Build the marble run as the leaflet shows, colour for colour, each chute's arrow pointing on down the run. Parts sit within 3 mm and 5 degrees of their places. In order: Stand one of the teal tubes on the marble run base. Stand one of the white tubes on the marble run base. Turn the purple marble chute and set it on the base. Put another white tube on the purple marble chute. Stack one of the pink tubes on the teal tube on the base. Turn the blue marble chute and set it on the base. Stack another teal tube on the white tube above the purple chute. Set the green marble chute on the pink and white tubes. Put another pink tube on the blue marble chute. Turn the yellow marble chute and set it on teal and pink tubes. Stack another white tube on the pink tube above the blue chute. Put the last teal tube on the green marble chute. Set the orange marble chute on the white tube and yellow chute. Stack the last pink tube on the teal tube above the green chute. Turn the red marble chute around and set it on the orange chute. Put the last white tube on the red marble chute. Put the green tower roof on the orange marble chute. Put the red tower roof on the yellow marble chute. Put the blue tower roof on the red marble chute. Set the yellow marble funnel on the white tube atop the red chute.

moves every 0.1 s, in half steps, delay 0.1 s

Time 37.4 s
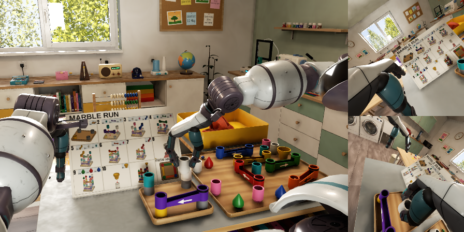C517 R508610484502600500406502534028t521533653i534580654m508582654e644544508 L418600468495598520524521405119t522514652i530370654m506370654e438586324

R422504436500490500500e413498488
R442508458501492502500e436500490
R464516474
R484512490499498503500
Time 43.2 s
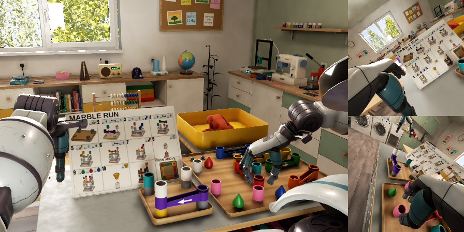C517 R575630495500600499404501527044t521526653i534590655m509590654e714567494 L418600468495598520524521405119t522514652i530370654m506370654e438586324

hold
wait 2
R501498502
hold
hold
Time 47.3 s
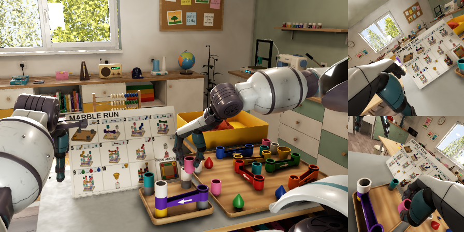C517 R512616502502600498420503561027t522534652i534581654m509582654e649548510 L418600468495598520524521405119t522514652i530370654m506370654e438586324

R382474511503520501500e377484480
R390480509503516501500e384490476
R403488509503512501500e405496477
R431500506503508501500e433502483
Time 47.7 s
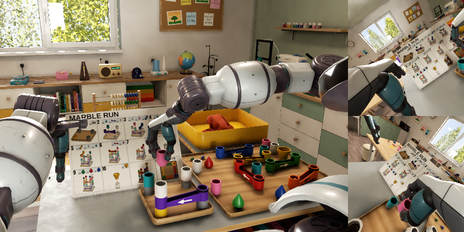C517 R489612504502600498429503570027t522534652i534581654m509582654e624544506 L418600468495598520524521405119t522514652i530370654m506370654e438586324

R458508506e461506491
R482508505e485504497
hold
hold
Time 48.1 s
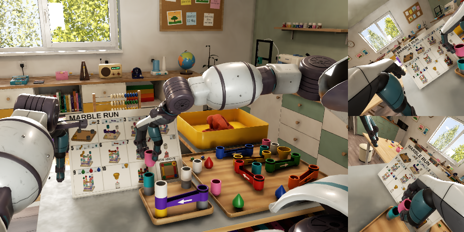C517 R481613504502600499431502572027t522534652i534581654m509582654e613545503 L418600468495598520524521405119t522514652i530370654m506370654e438586324

R501500502501500502500
hold
hold
R496518497
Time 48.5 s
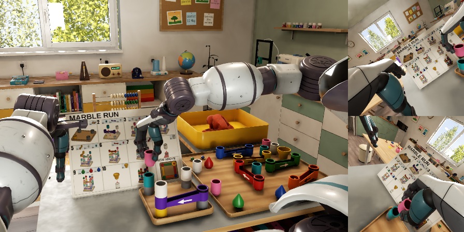C517 R481613505501600500431501572027t522534652i534581654m509582654e613545503 L418600468495598520524521405119t522514652i530370654m506370654e438586324

R495534494
R494544492
R493534495
R496526497
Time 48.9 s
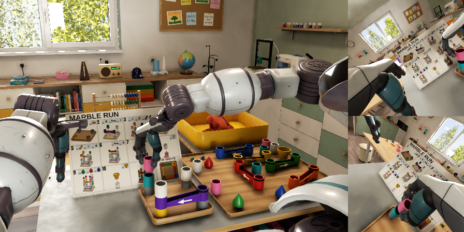C517 R480619504501600500431501572027t522534652i534581654m509582654e612548504 L418600468495598520524521405119t522514652i530370654m506370654e438586324

R499518498e498506501
R502514499
R500510500
R500510500
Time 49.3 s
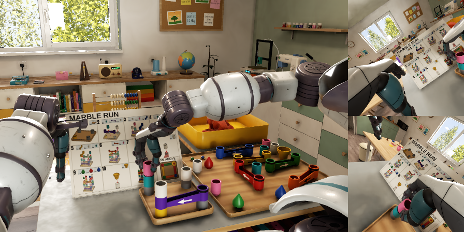C517 R480623503501600500431501572027t522534652i534581654m509582654e611550504 L418600468495598520524521405119t522514652i530370654m506370654e438587324

R500508500
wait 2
Rt500510498i499495499m500495499
Rt500499500i500499500m500499500
Ri500501500m500501500
hold
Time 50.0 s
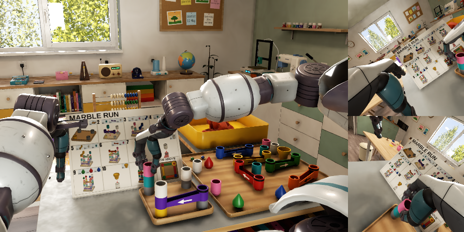C517 R480623503501600500431501572030t521532653i535581654m509583654e611551505 L418600468495598520524521405119t522514652i530370654m506370654e438587324

Rt500500499i500501500m500501500
R500500500t500499500i500501500m500501500
R501482502t500496500i500506500m500505500
R504460503500502500500t500499501i499503500m500502500e509476495
R519442511t500501500i499501500m500499500e523466497
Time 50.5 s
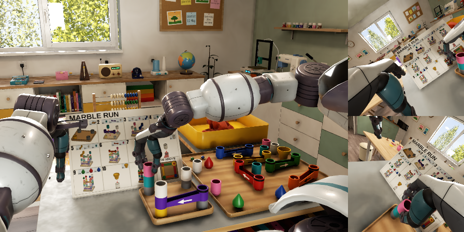C517 R480622503501600500431501572037t521529653i535586654m509587654e611551505 L418600468495598520524521405119t522514652i530370654m506370654e438587324

R541442519500504500500t500502500m500498500e545470504
R574460539500508500500t500501500e574478513
R600480554497512499500e595488519
R613500568497514499500e608500521
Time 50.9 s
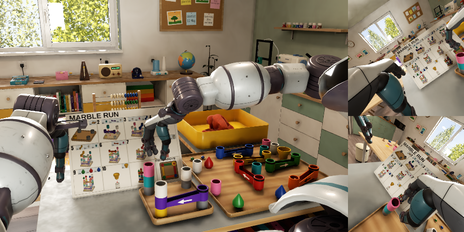C517 R490612508501600500434501575034t521531653i534585654m509585654e620545505 L418600468495598521524521405119t522514652i530370654m506370654e438586324

R615512571499516498500e610504518
R613520575500518500500e604510514
R609520577500518500500e599514510
R606520580499520498500e593516506
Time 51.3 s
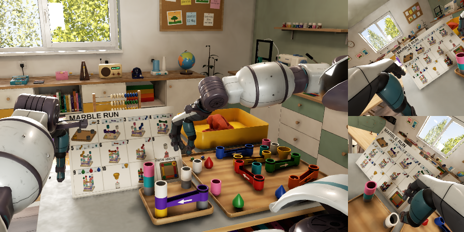C517 R513614523500600499443501582034t521531653i534585654m509585654e641545509 L418600468495598521524521405119t522514652i530370654m506370654e438586324

R604520584499520498500e582518503
R601518587499522498500e579518500
R599522591501522497500e573520498
R594520596502522499500e568520497
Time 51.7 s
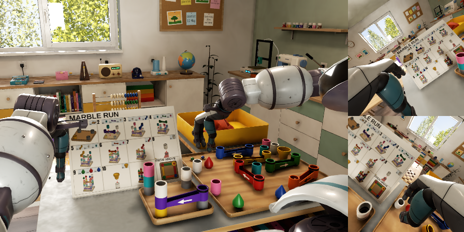C517 R534618539501600498455502589034t521531653i534585654m509585654e659549510 L418600468495598521524521405119t522514652i530370654m506370654e438586324

R591520597502520499500e563518495
R588518601500520500500e554518495
R584520603500520500500e545518495
R580520607500518500500e537522497
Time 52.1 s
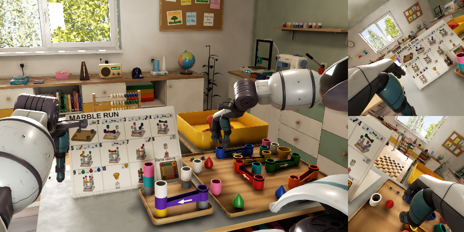C517 R552622559500600498468502595034t521531653i534585654m509585654e672553509 L418600468495598521524521405119t522514652i530370654m506370654e438586324

R575522607502516499500e529524499
R568522602502514499500e518518500
R556526588502510499500e512518501
R539528563502506499500e505516502
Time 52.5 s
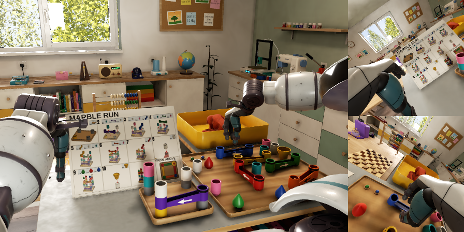C517 R566626578500600498477502597034t521531653i534585654m509585654e678557508 L418600468495598521524521405119t522514652i530370654m506370654e438586324

R522524538502504499500
R508516516
hold
R500500500
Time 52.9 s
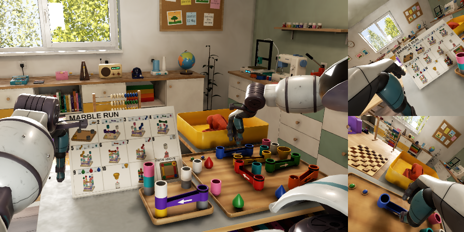C517 R572631587501600498481502598034t521531653i534585654m509585654e679560509 L418600468495598520524521405119t522514652i530370654m506370654e438586324

hold
hold
R498516501
R496532502
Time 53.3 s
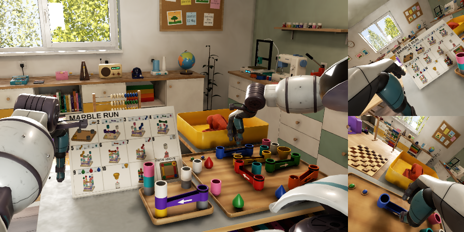C517 R572631587501600499481501598034t521531653i534585654m509585654e679560509 L418600468495598520524521405119t522514652i530370654m506370654e438586324

R496548502
R498548501
R500544500e499514503
R500532500e498506501
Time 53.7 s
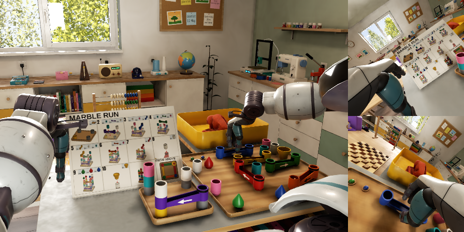C517 R571640587501600499481502598034t521531653i534585654m509585654e678564510 L418600468495598520524521405119t522514652i530370654m506370654e438586324

R500522500
R500514500
R500508500
hold
